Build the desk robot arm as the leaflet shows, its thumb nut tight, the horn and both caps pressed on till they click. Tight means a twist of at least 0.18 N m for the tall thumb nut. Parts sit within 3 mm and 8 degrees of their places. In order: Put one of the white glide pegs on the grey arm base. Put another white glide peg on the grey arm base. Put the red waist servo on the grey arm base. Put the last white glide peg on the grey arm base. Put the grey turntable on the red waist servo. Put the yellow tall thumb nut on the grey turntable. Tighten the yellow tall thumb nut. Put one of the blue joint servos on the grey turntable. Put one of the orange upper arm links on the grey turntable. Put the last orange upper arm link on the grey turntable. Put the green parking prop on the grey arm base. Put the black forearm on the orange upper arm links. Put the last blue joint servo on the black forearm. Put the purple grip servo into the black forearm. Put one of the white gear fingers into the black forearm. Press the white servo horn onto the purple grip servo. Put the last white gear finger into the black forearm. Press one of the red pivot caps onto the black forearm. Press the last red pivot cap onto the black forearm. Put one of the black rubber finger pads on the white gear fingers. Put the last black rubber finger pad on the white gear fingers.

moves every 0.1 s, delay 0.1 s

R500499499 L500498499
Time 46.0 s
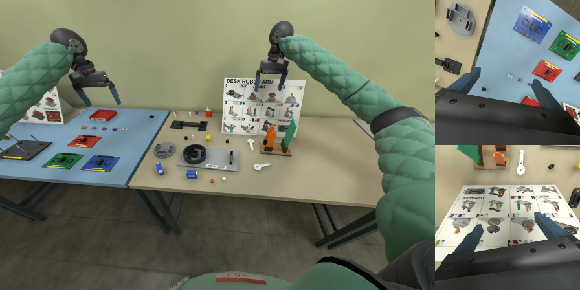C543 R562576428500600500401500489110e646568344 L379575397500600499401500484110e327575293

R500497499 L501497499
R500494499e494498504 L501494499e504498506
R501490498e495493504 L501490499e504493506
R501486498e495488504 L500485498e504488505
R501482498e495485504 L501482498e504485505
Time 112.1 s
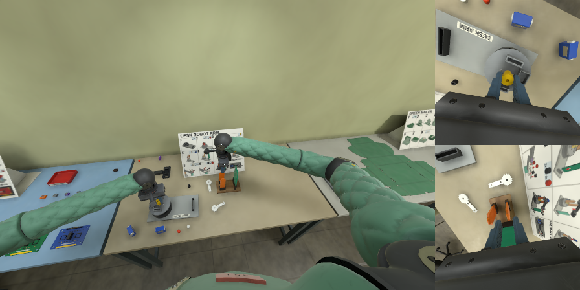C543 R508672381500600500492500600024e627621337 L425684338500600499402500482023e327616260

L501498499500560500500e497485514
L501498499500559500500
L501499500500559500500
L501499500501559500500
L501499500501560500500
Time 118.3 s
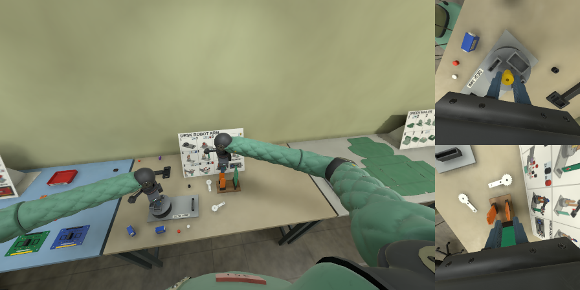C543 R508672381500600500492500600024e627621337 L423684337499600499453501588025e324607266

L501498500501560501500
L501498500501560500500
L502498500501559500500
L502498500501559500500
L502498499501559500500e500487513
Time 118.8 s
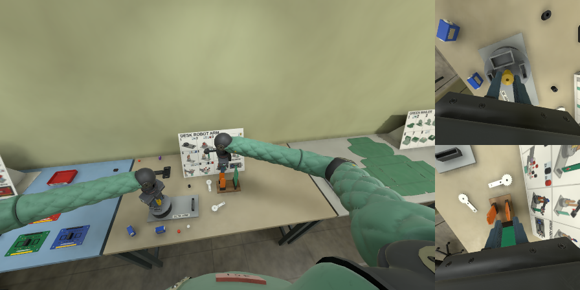C543 R508672381500600500492500600024e627621337 L422684338498600500552501585025e323600270

L502499500501560500500
L502499500501559500500
L502499499500559499500
L502499499500559499500
L502499499500559499500e501488511
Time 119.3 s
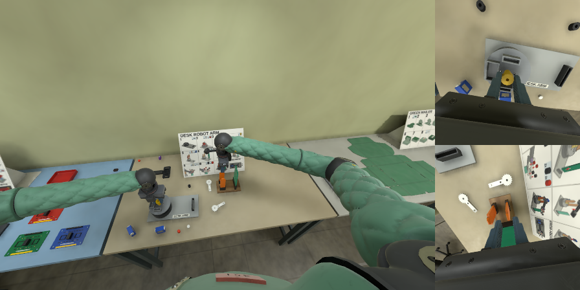C543 R508672381500600500492500600024e627620337 L422684340499600501600501498025e323593275

L502499498501556500500
L502499498501536500500
hold
hold
hold
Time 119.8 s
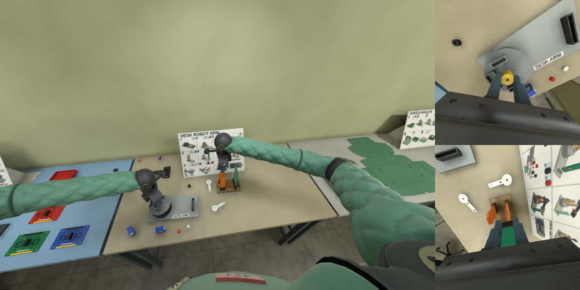C543 R508672381500600500492500600024e627621337 L423684340500600502579501438025e322589277

L501499499500500499515
L501498499500500499510
hold
hold
hold
hold
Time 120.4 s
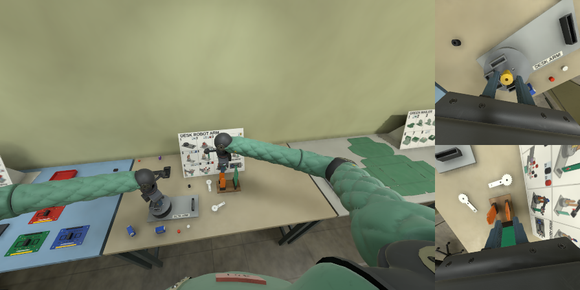C543 R508672381500600500492500600024e627621337 L423684340501600502579500438035e322588277

L501499499500488500500
L501499499499465500500
L501499499499448500500e503511499
L501499499500442500500
L501498499500442500500
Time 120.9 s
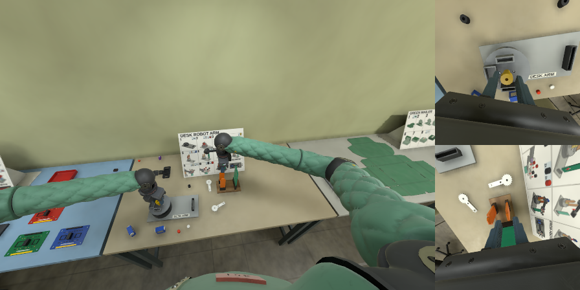C543 R508672381500600500492500600024e627621337 L423684340501600501599499485035e322591276

L501499499500441500500
L501499499500440500500
L501499499500441500500e504513497
L502499499500442500500
L502499499500441500500
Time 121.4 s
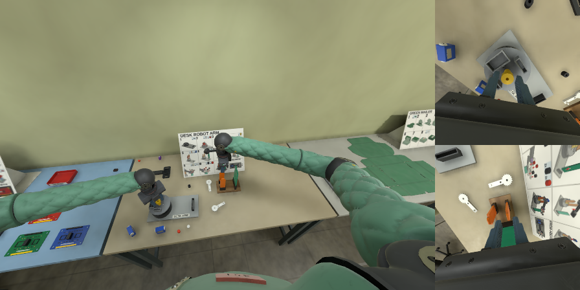C543 R508672381500600500492500600024e627621337 L422684338500600501562499578035e322597271

L502500499499441500500
L501499499500442500500
L501498499500442500500e504513496
L501498499500441500500
L501498499500440500500
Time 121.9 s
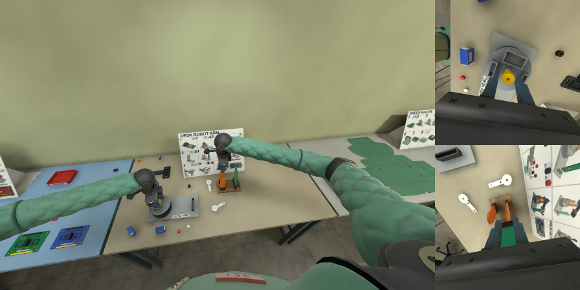C543 R508672381500600500492500600024e627621337 L423684337499600500464500593035e324604267

L501499499499441500500
L501499499499442500500e506515496
L501499499500441500500
L501499499500441500500
L502499499500440500500e507517495
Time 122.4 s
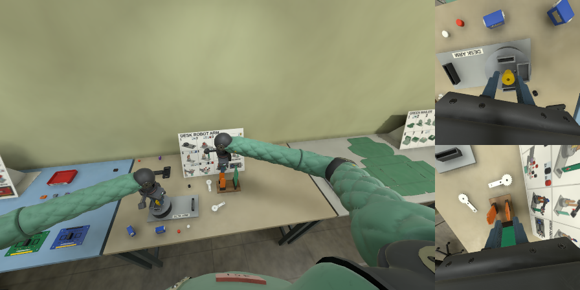C543 R508672381500600500492500600024e627621337 L424684337500600499401501515035e325611262

L502499500500453500465
L501499499500476501500
hold
L501499499500499500500
L501499499500500500500
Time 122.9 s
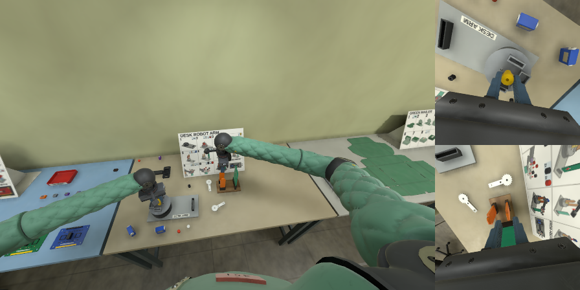C543 R508672381500600500492500600024e627621337 L425684338501600499407500463025e327616260

hold
hold
hold
L501499499500523500500
L501499499500547500500
L501499499500559500500
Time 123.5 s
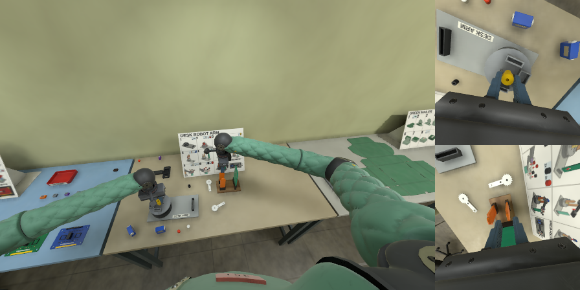C543 R508672381500600500492500600024e627621337 L425684338501600499402501482025e326615260

L501499499500559500500e498485515
L501499499500559500500
L502498499501558500500
L502498499501559500500
L502499499501559500500
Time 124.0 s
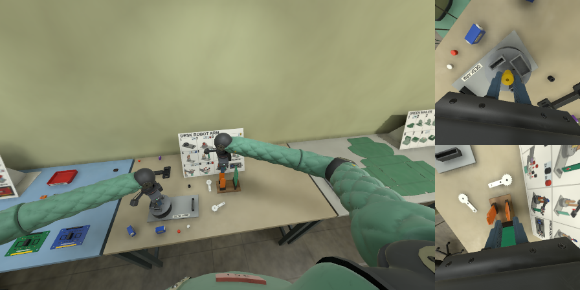C543 R508672381500600500492500600024e627621337 L424684337499600499435501576025e324608265

L501498499500559500500e500487515
L501498499500559500500
L501498500500560500500
L501498500501559500500
L501498500501559500500
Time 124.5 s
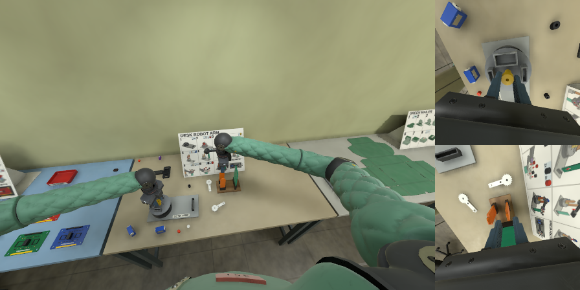C543 R508672381500600500492500600024e627621337 L422684338499600499534501594025e323601270

L501498499501559500500e500487512
L501498499501559500500
L502498499501559499500
L502498499500558499500
L502498499500559500500e501488512
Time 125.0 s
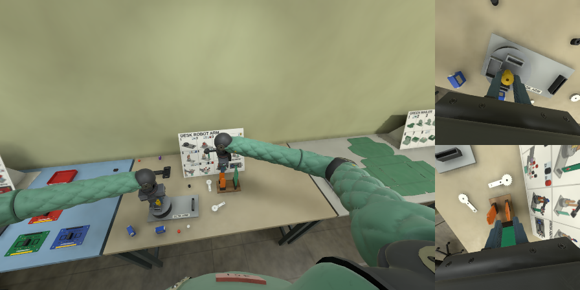C543 R508672381500600500492500600024e627621337 L422684339499600501598501519025e323594274

L502498499500560500500
L502498499500555499500
L502498499500535499500
L502498499500514499500
hold
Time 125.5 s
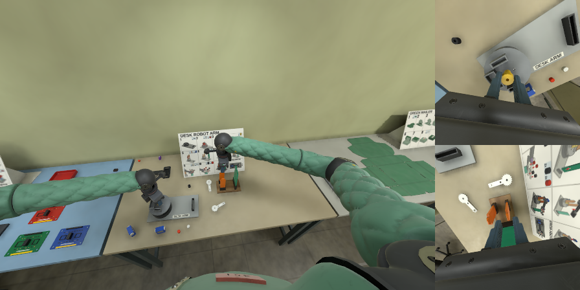C543 R508672381500600500492500600024e627621337 L423684340500600501579501439025e322589277

hold
L502498499500499500515
L501498499500499500510
hold
L501498499500500499500
hold
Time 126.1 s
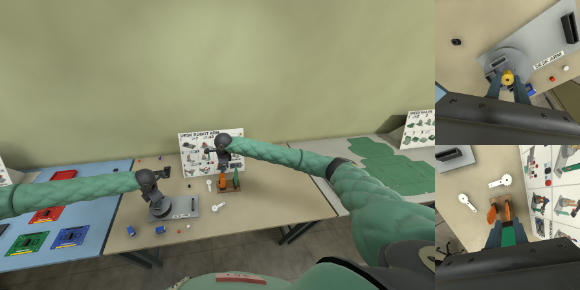C543 R508672381500600500492500600024e627621337 L423684340500600501579501438025e322589277

hold
hold
hold
L501499499500496500500
L501499499500477500500
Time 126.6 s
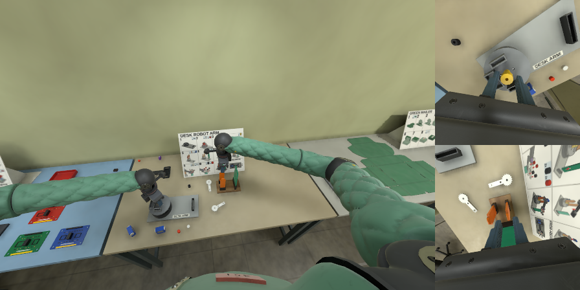C543 R508672381500600500492500600024e627621337 L423684340501600501579500439035e322589277

L501499499500456500500e502509499
L501499498500443500500
L501498499500441500500
L501499499500440500500
L501499500500441500500
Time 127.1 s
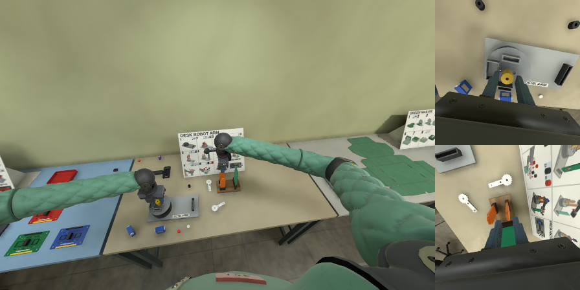C543 R508672381500600500492500600024e627620337 L422684339500600501599500516035e322593274

L501499499500440500500e504513497
L502499499500440500500
L502499500500441500500
L501499500500442500500
L500499499500441500500
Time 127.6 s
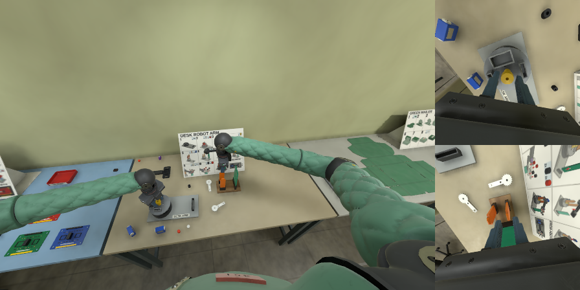C543 R508672381500600500492500600024e627621337 L422684338499600501535500594035e323599270

L501499498500441500500e504513496
L501499498500441500500
L501498499500440500500
L501499500500441500500
L501499500500442500500
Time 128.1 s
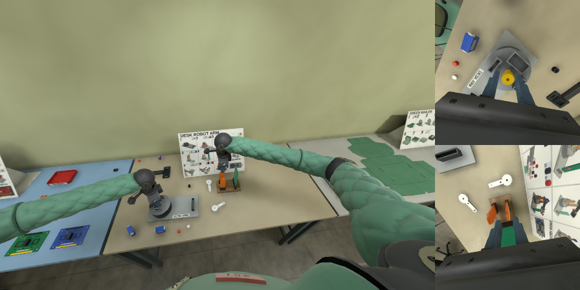C543 R508672381500600500492500600024e627621337 L423684337499600500436500577035e324606265

L502499499500441500500e506515496
L502499499500441500500
L502498499500441500500
L501498500500445500465
L501498499500464500500
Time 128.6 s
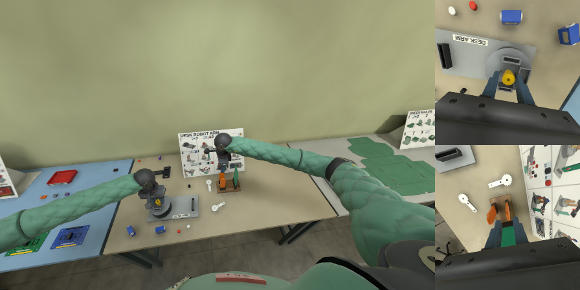C543 R508672381500600500492500600024e627621337 L425684338500600499401500484035e326614261

L501499499
hold
L501499499500500500500
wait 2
L501499499500524500500e499493509
L501499499500548500500
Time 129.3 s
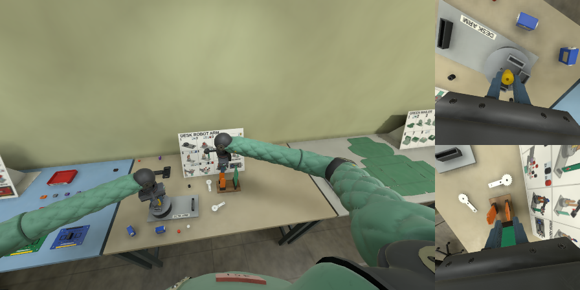C543 R508672381500600500492500600024e627621337 L425684338501600499407500463024e327616259

L501499499500560500500
L501499499500561500500
L501499499500561500500e498486514
L501499499501561500500
L501499499501561500500
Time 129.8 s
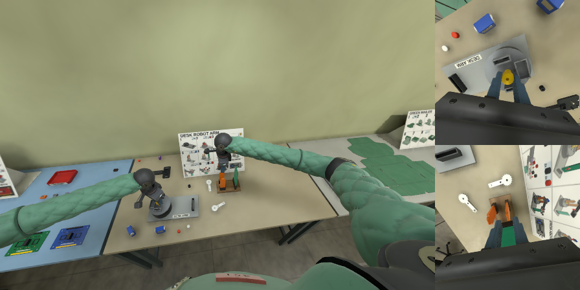C543 R508672381500600500492500600024e627621337 L424684337500600499416501554024e325609264

L502499499501560500500
L502499499500560501500e500488515
L501499499500560501500
L501499499500561500500
L501499499500560500500
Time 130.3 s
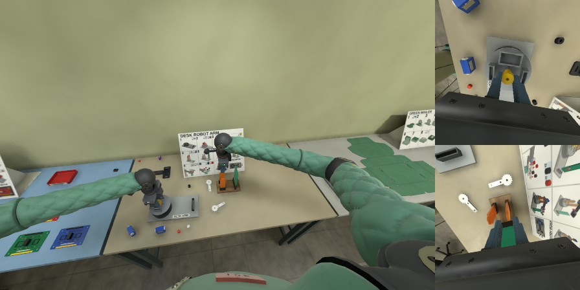C543 R508672381500600500492500600024e627621337 L422685337499600500508500600024e323602269

L501499499501561500500e500487513
L501499499501558500500
L501499499500550500500
L501499499500538500500
L501499499500521500500
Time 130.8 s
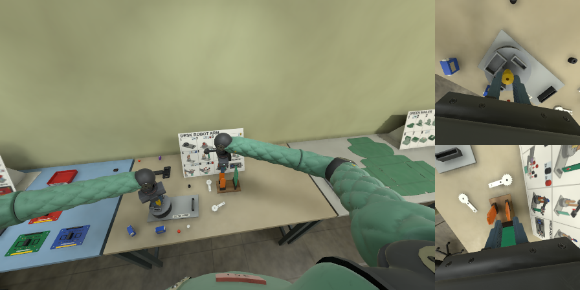C543 R508672381500600500492500600024e627621337 L422684339499600501588500547024e323595273

hold
hold
hold
L502499499501501500514
L502499499501501500512
hold
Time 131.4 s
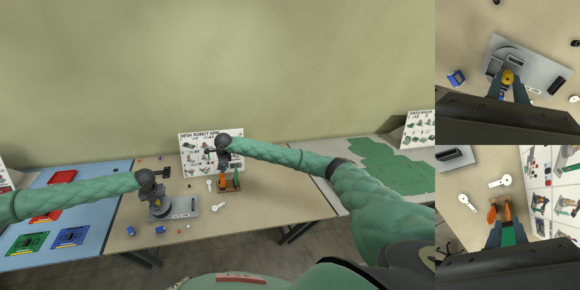C543 R508672381500600500492500600024e627621337 L422684339499600501595500530024e322595274

hold
hold
hold
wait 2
L501491500
L501484499500498500500
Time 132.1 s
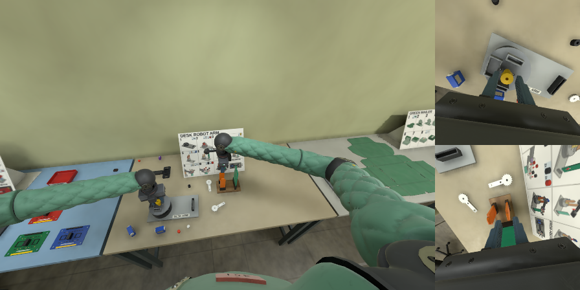C543 R508672381500600500492500600024e627621337 L422684339500600501596500529036e322595273

L501480497500491500500
L502482495500483500530
L503486493500477500500
L504490490500472500500
L504493489500469500500
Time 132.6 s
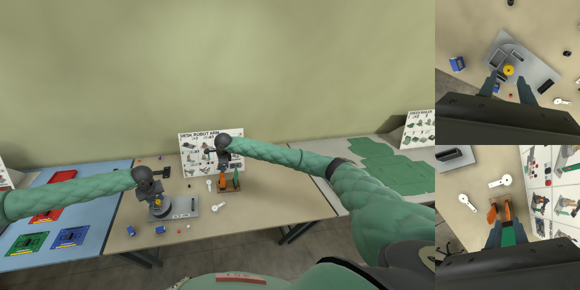C543 R508672381500600500492500600024e627621337 L422677337500600501585500553054e321593271

L503495489500467500500e501504498
L503496489500467500500
L504497489500467500500
L504498488500468500500
L504498489500468500500
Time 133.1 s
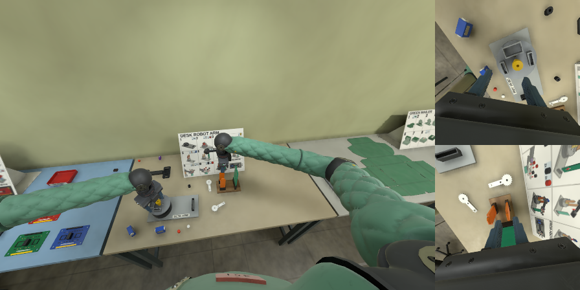C543 R508672381500600500492500600024e627621337 L424675331499600501542500591066e320595268

L503499488499467500500
L503499489500467500500
L503500489500467500500
L503500489500468500500
L503500490500468500500e501506497
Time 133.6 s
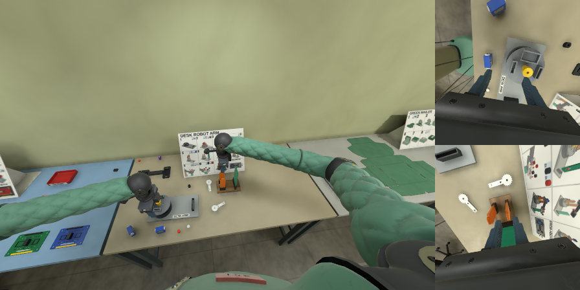C543 R508672381500600500492500600024e627621337 L425675325499600500485500599066e320599263

L503500489500468500500
L503500490500467500500
L503501489500467500500
L504502488499467500500
L504502489499468500500
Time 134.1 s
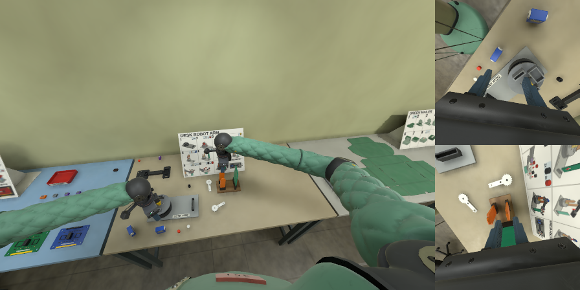C543 R508672381500600500492500600024e627621337 L427676319500600499433500574066e320602259

L504503490500467501500
L504504489500467501500
L504505489500468500500e503508495
L503507489500467500500e502508494
L503509489500467500500
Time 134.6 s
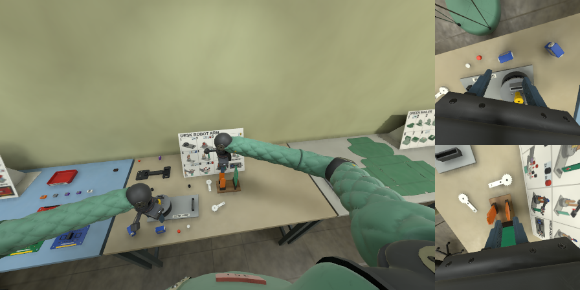C543 R508672381500600500492500600024e627621337 L430679315500600499403500525066e321607255

L503512489500469500500
L503515490500472500500
L503520491500475500500
L502521494500484500500
L502519497500493500500
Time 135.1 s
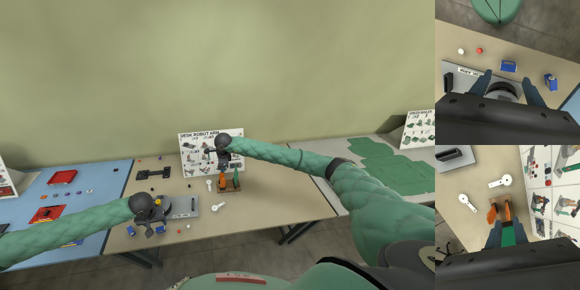C543 R508672381500600500492500600024e627621337 L431687311501600498403500475066e322613249

L502513498
L501507498
hold
L501499499
hold
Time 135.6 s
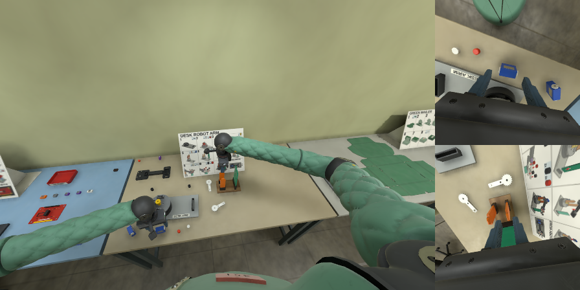C543 R508672381500600500492500600024e627621337 L431692310501600498404501472066e323616248

hold
L500505499501499501500
L500511499
L500517499
L500518500e504506504
L500516499
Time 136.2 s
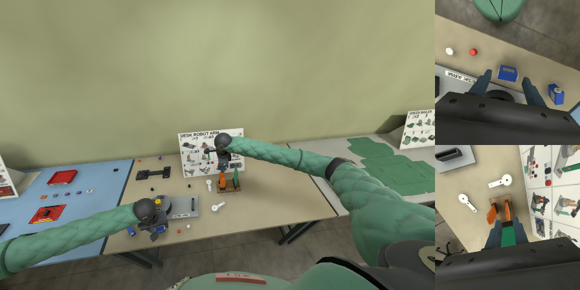C543 R508672381500600500492500600024e627621337 L431697310500600499404500472066e324617247

L501509499500500500491
L501505499
L501502499
hold
hold
